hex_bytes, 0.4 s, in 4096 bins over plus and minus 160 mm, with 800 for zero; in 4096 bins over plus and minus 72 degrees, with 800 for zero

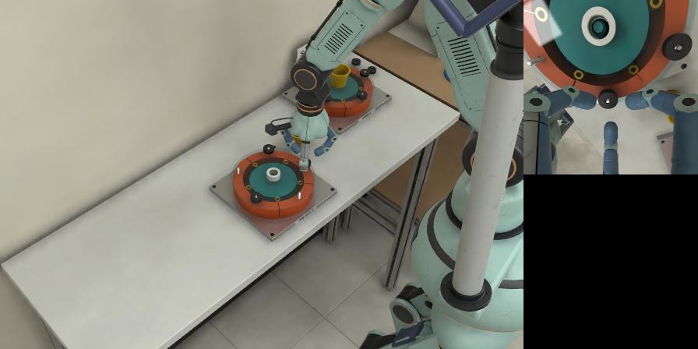R 111 1018 1037, 1 100 0, 18 0 98, 39, tips 0 -27 133, 23 14 132, -24 14 133. Base. Camera 1932, 0 72 69, 100 -1 0

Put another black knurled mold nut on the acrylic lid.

7DE86E7A0800800800BAE800800800800800800800800800800800800
